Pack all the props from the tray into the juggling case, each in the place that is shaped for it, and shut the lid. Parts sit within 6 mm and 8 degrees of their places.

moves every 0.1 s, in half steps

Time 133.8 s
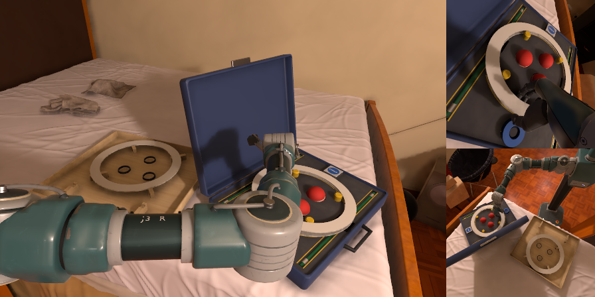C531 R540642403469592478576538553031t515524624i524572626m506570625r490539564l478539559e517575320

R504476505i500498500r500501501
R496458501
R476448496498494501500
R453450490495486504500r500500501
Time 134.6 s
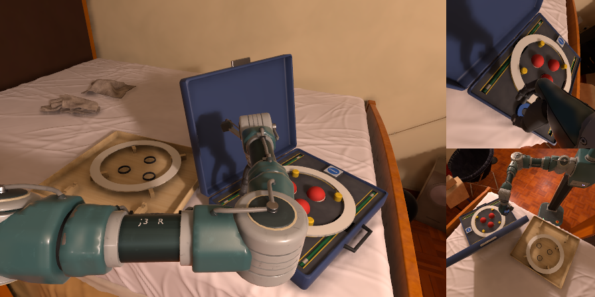C531 R521630400471591469566542562031t515524624i524570626m506570625r490540566l478539560e517572316

R381496479491478505500
R380500481491478508500
R378500488491476508500
R378500498491476505500
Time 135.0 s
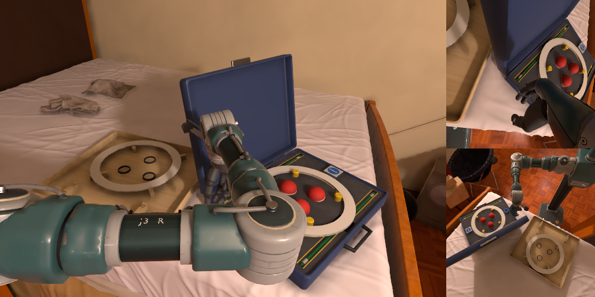C531 R497629397474587459554549569031t515524624i524570626m506570625r490540566l478539560e517573318

R380500512491476505500e493520563
R383502525491476505500
R385500537492476506500
R385500544490476506500
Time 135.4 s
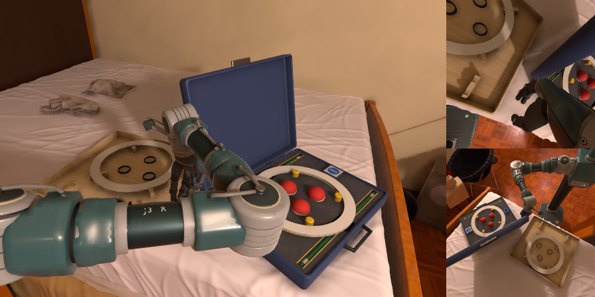C531 R473630401479584450539554574031t515524624i524570626m506570625r490540566l478539560e514578334

R390498553491476505500
R394498563491476505500
R400502568494478505500e438520607
R407504573494478505500e431514602
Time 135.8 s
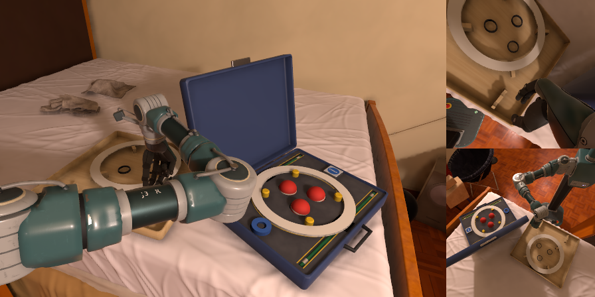C531 R452629413485580441525560576031t515524624i524570626m506570625r490540566l478539560e504584357

R408504574494478505500e423508598
R408506574493480504500
R411510572493480504500
R420518567495482504500
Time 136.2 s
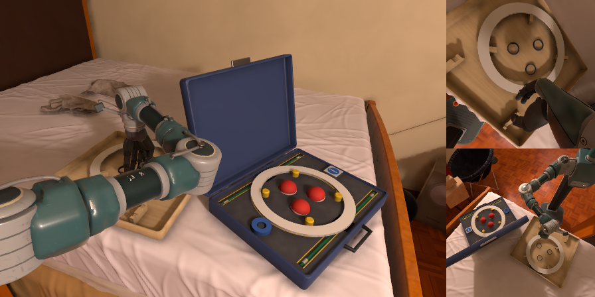C531 R434631429492576435512565575031t515524624i524570626m506570625r490540566l478539560e487586376

R440526550497486503500
R463532531498492501500
R485530513
R495524504
